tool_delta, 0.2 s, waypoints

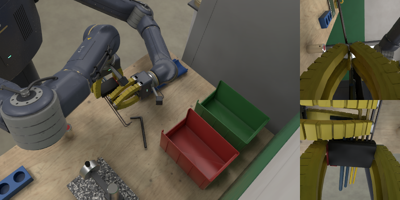R -102 856 579, 0 100 0, -80 0 -60, 72. L -77 857 512, -79 1 -62, -1 -100 0, 1. Camera 1929, 5 85 53, 100 -6 0

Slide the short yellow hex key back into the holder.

R507499500500501499490 L489501501500499500524
